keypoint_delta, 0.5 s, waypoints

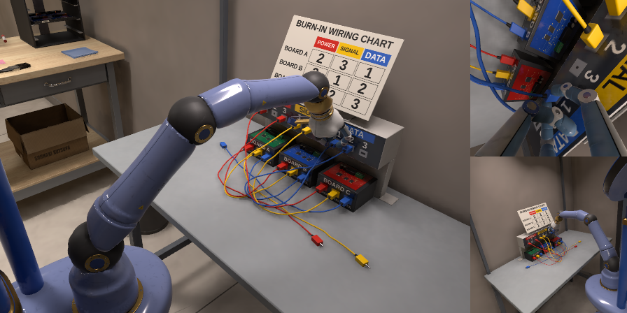R 295 540 950, 40 83 39, 62 -56 55, 23, tips 0 28 100, 15 4 144, -15 5 144. Base. Camera 1569, 1 53 85, 100 -3 0

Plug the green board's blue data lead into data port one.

R500500499492506495507493507t500500502i507506502m494506502 B500500500
